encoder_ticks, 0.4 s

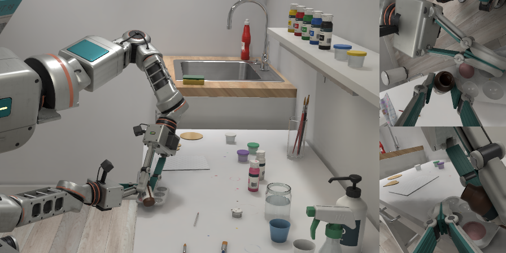R joints 86 -17 -110 84 -21 -25 -73, 368 421 27, 6 98 -18, 100 -7 0, 0. L joints 51 108 -51 130 143 -51 24, 430 371 60, 20 -60 -78, -4 79 -62, 31. Torso joints 150. Camera 1425 -569 672, -63 71 -30, 74 67 2
3025,1851,799,3008,1813,1763,1212,0,2633,3274,1467,3522,3679,1467,2318,31,150

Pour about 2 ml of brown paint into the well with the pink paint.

3029,1849,796,3006,1819,1763,1212,0,2670,3268,1422,3517,3692,1475,2186,0,150
